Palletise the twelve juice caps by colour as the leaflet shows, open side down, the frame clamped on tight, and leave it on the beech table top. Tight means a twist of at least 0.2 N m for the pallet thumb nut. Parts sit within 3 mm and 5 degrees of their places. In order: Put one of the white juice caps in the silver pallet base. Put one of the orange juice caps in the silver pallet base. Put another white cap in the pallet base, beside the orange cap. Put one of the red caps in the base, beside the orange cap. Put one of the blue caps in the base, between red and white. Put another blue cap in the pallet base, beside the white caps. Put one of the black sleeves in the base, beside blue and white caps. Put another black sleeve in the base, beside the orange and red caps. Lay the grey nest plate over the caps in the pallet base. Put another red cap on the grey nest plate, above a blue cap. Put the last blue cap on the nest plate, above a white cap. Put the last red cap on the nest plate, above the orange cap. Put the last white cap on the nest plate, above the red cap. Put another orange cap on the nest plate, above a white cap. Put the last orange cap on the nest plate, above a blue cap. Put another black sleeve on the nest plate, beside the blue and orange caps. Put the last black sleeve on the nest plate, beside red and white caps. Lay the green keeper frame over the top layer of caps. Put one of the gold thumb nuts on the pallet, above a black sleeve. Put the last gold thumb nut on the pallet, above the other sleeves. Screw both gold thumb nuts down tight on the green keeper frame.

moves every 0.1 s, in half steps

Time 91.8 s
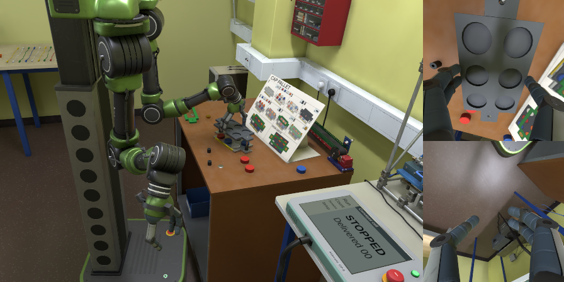C531 R474678417516599501553491584050t500466646i512533646m488533646e429659494 L533686602498600502581501559108t500563645i512438646m488438646e439661588

L497502500
L497502500
L497504500
L497504500
L497504500
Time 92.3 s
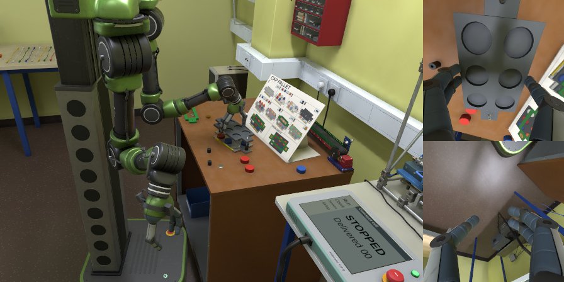C531 R474678417516599501553491584050t500466646i512533646m488533646e429659494 L533687602498600502581501558109t500563645i512438646m488438646e439661588

hold
hold
hold
L498490501498502497500
L500484503494502495500
hold
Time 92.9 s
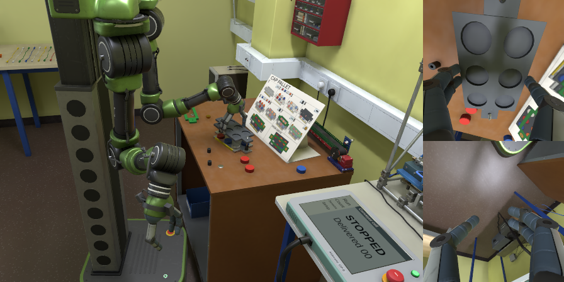C531 R474678417516599501553491584050t500466646i512533646m488533646e429659494 L533686602498600501581501558109t500563645i512438646m488438646e439661588

L500492503
hold
L498502501499500498500
hold
L498502501
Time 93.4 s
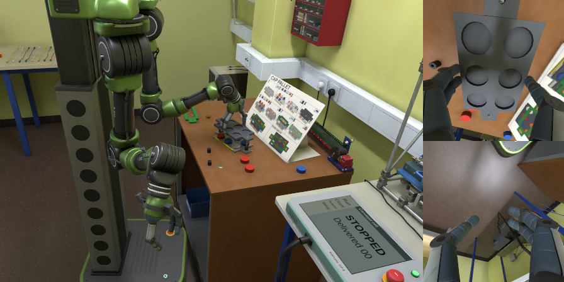C531 R474678417516599501553491584050t500466646i512533646m488533646e429659494 L533686602500600499582501558108t500563645i512438646m488438646e438661588

hold
L497502500
L497504500
L497506500
hold
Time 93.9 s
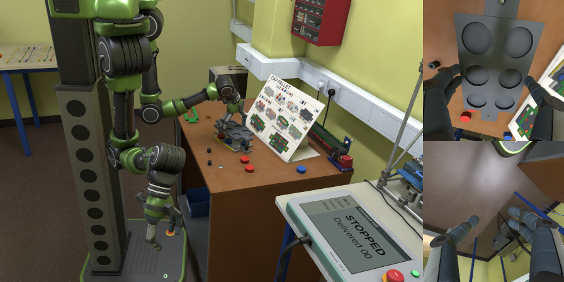C531 R474678417516599501553491584050t500466646i512533646m488533646e429659494 L533687602500600499582501558108t500563645i512438646m488438646e438661588

hold
hold
hold
L497508500
L497516500
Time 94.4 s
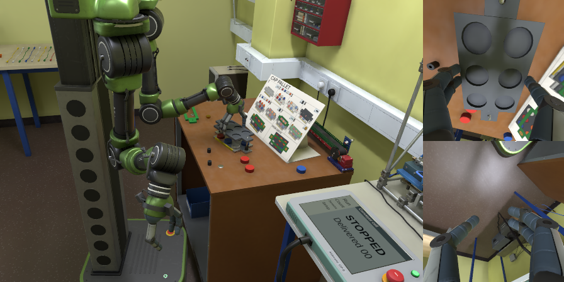C531 R474678417516599501553491584050t500466646i512533646m488533646e429659494 L533688602500600499582501558108t500563645i512438646m488438646e437661588

L497526500
L497530500
L497532500
L499530498
L499524498
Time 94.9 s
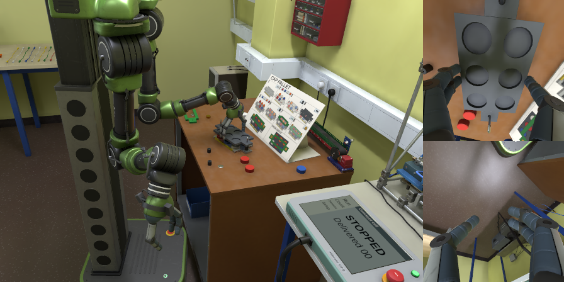C531 R474678417516599501553491584050t500466646i512533646m488533646e429659494 L533694602500600499581501558108t500563645i512438646m488438646e435661588

L497516500
L498508501
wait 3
Lt500486502i500513502m500513502
Lt500495501i500504501m500504501
L497496500t500501500i500499500m500499500
L497492500t500502500i500498500m500498500
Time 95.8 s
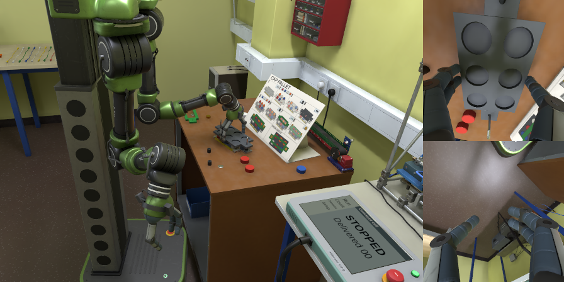C531 R474678417516599501553491584050t500466646i512533646m488533646e429659494 L533695602500600499582501558111t500564645i512437646m488437646e435661588

L497482500t500503500i500497500m500497500
L497472500t500504500i500496500m500496500
L499458498t500507500i500493500m500494500
L500448500t500505500i500495500
L500456500
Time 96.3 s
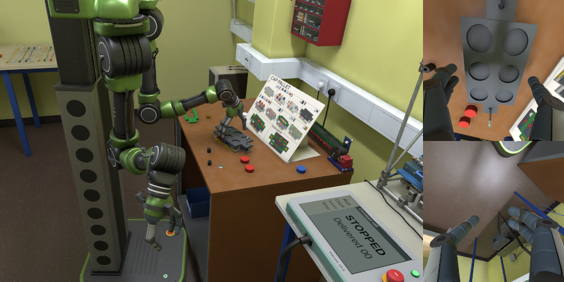C531 R474678417516599501553491584050t500466646i512533646m488533646e429659494 L533690602500600499582500558126t500572645i512429646m488430646e436661588

L498472501
hold
hold
hold
hold
L505490472498508501500t500490500i500510500m500509500
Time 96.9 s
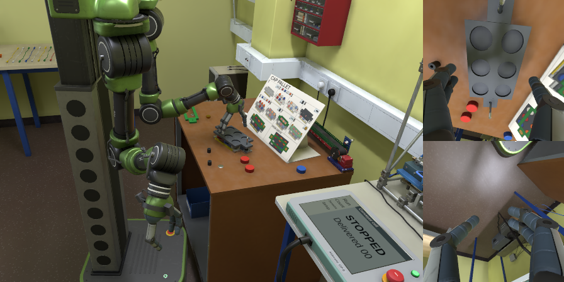C531 R474678417516599501553491584050t500466646i512533646m488533646e429659494 L533687602500600499582501558126t500573645i512429646m488429646e437661588

L507482444498518501500t500487500i500513500m500513500
L496480405498528501500t500487500i500512500m500512500
L479484380501534502500t500487500i500512500m500512500
L470494364501536502500t500487500i500513500m500512500
L473502358500534503500t500487500i500513500m500512500
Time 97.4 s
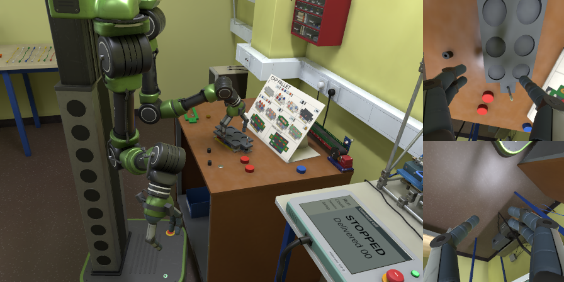C531 R474678417516599501553491584050t500466646i512533646m488533646e429659494 L531684585499600499590501544088t500553645i512448646m488448647e437661588

L494512357498534501500t500487500i500512500m500512500
L520520358498532501500t500489500i500511500m500512500
L547526366498530501500t500495500i500504500m500504500
L565528373498528501500t500497500i500503500m500502500
L571528389498524501500t500496500i500503500m500503500
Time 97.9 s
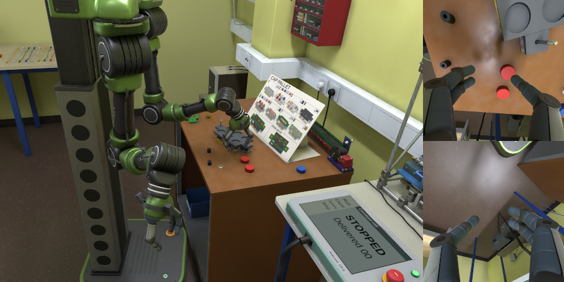C531 R474678417516599501553491584050t500466646i512533646m488533646e429659494 L534687561498600500597502525062t500540645i512460646m488460647e445661586

L569524404498522501500t500490499i500507500m500508500
L562524424498516501500t500498500i500502500m500502500
L550522442498512501500t500503500
L532516462m500498500
L516508481499504498500
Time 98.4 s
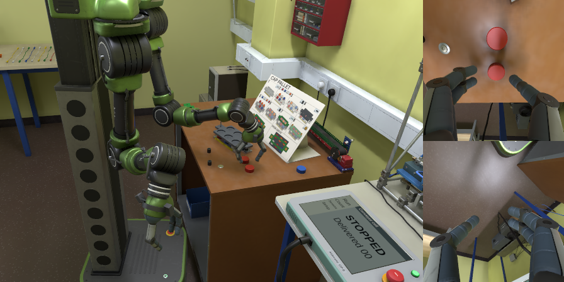C531 R474678417516599501553491584050t500466646i512533646m488533646e429659494 L547693544496600500599504513057t500537645i512464646m488463647e457659579

hold
hold
hold
L501518502
L501534502
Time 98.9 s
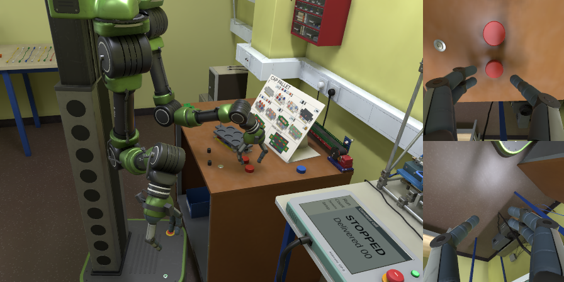C531 R474678417516599501553491584050t500466646i512533646m488533646e429659494 L548693543497600500599503512058t500538645i512463646m488463647e457659579

L501546502
L500546503
L500534503
hold
hold
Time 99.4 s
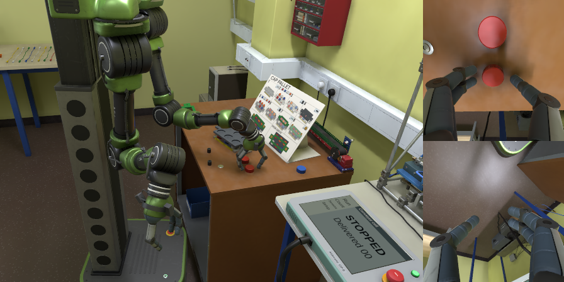C531 R474678417516599501553491584050t500466646i512533646m488533646e429659494 L548701543497600500599503512058t500538645i512463646m488463647e456659579

hold
hold
Lt500496500i500504500m500504500
Lt500488500i500512500m500512500
Li500512500m500512500
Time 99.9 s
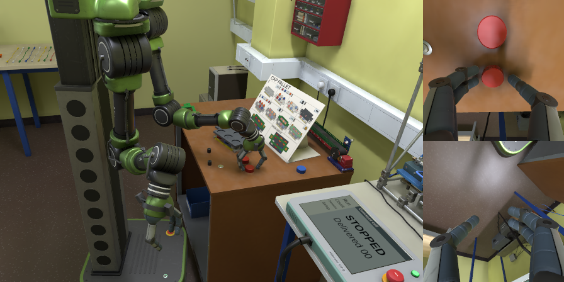C531 R474678417516599501553491584050t500466646i512533646m488533646e429659494 L548701543497600500599503512045t500531645i512470647m488469647e456659579

Lt500495500i500503500m500504500
Lt500494499i500505499m500505499
Lt500497500i500503500m500504500
Lt500495499i500504499m500505499
Lt500488496i500510497m500510497
Lt500480492i500515495m500516495
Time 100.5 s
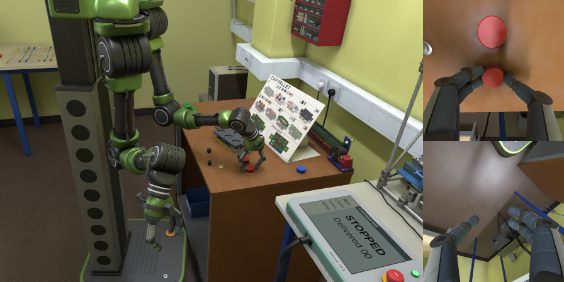C531 R474678417516599501553491584050t500466646i512533646m488533646e429659494 L548701543497600500599503512033t500525645i512476646m488475646e456659579

L498496501t500481493i500514496
L498488501i500515496
L501460502
L500430507500498500500
L488410535500488500500t500483495i500514496
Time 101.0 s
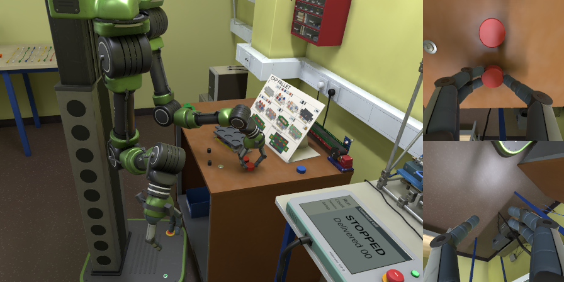C531 R474678417516599501553491584050t500466646i512533646m488533646e429659494 L548697543497600500599503512031t500524644i512476646m488476646e457659579

L472408571500474500500
L458424606500464500500t500484495
L449442629500458500500
L446460639501456502500m500514496
L444468643501456502500i500513496
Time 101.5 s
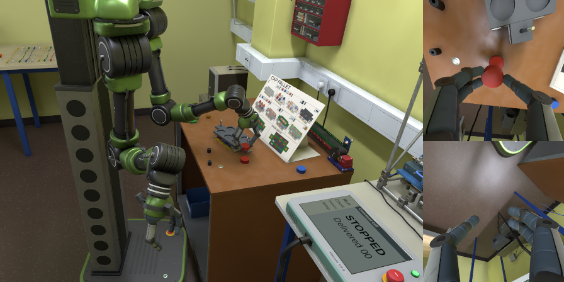C531 R474678417516599501553491584050t500466646i512533646m488533646e429659494 L542683562498600499594503533031t500524644i512476646m488476646e451660583

L441474642501456502500
L440480643501456502500
L438494644501456502500
L442510639501458502500
L456534607503466500500
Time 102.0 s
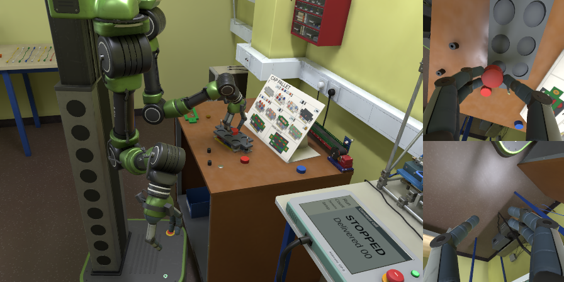C531 R474678417516599501553491584050t500466646i512533646m488533646e429659494 L531680589497600497581504559031t500524644i512476646m488476646e441661588

L471552570503476500500
L484562536
L492556516
L495540506
hold
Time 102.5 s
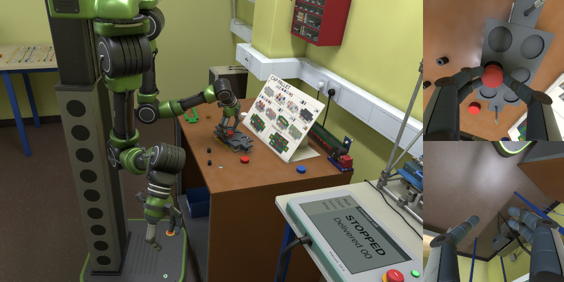C531 R474678417516599501553491584050t500466646i512533646m488533646e429659494 L528690598497600498574503567031t500524644i512476646m488476646e434661588

hold
hold
hold
hold
L497500502
L496500505498500501500t500485495
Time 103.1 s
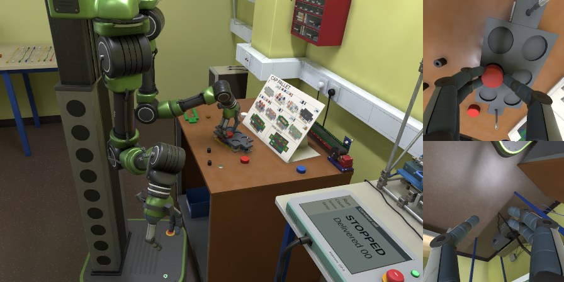C531 R474678417516599501553491584050t500466646i512533646m488533646e429659494 L527691598497600498574503567031t500524644i512476646m488476646e433661588

L496506505
L498510504
L498510501
hold
hold
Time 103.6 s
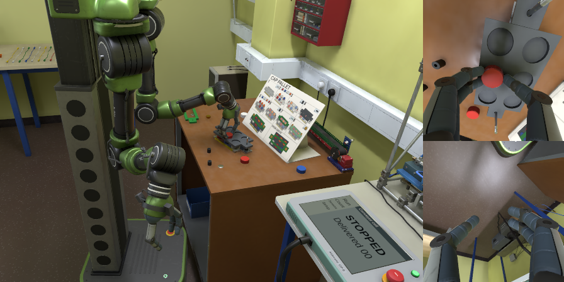C531 R474678417516599501553491584050t500466646i512533646m488533646e429659494 L527693598497600498574504567031t500524644i512476646m488476646e433661588

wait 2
Lt500492498i500507498m500507498
L498496501t500501500i500501500m500501500
L497494500t500502500i500499500m500499500
L497492500t500502500i500497500m500497500
L497484500t500503500i500496500m500496500
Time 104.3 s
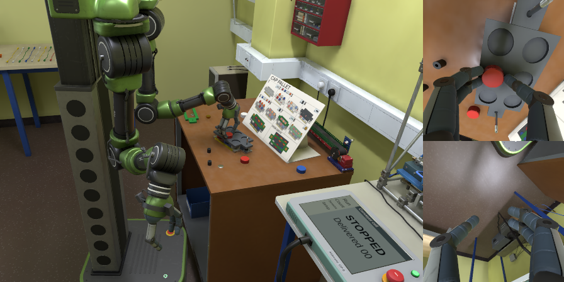C531 R474678417516599501553491584050t500466646i512533646m488533646e429659494 L527692598497600498574504567036t500527644i512474646m488473646e433661588

L498474501t500508500i500491500m500491500
L503450498t500510500i500490500m500491500
L513434491t500508501
L535432463500504500500m500496500
L560444436500506500500
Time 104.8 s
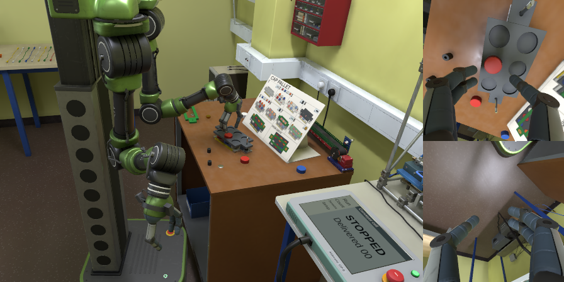C531 R474678417516599501553491584050t500466646i512533646m488533646e429659494 L530682596497600498575504566056t500537645i512464646m488464646e438661588

L578460413500508500500t500501500
L589474400500508500500
L594482397500508500500
L594488394
L597494395499506498500
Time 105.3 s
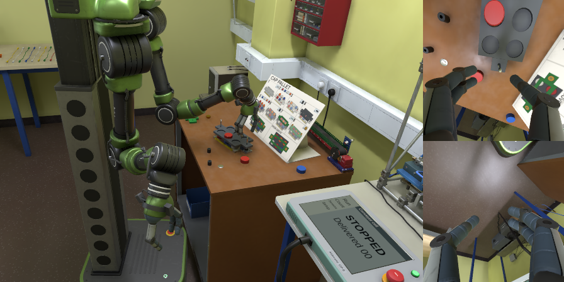C531 R474678417516599501553491584050t500466646i512533646m488533646e429659494 L547678577496600498578504562057t500538645i512464646m488464646e457659584

L600498395499508498500
L602502398499508498500
L603504400499508498500
L605506406499506498500
L608510411499506498500
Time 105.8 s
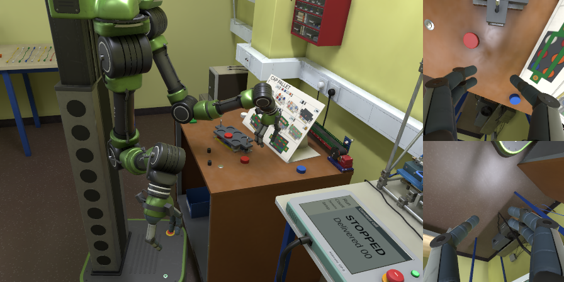C531 R474678417516599501553491584050t500466646i512533646m488533646e429659494 L567679557496600499581504559057t500538645i512463646m488464646e476652575

L613516417499506498500
L616522425499508498500
L620530437
L623536452498506497500
L614542473498506497500
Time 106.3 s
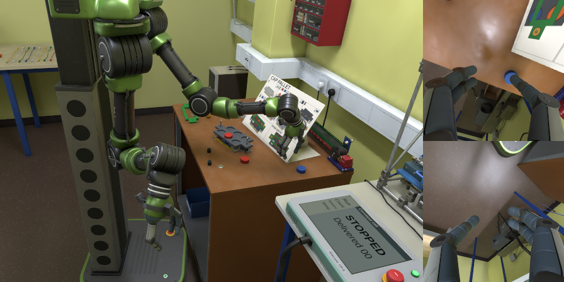C531 R474678417516599501553491584050t500466646i512533646m488533646e429659494 L591684544496600499583504555057t500538645i512463646m488464646e496639566

L600546493
L576546507498504497500
L554542513
L531530512
L516516508500502497500
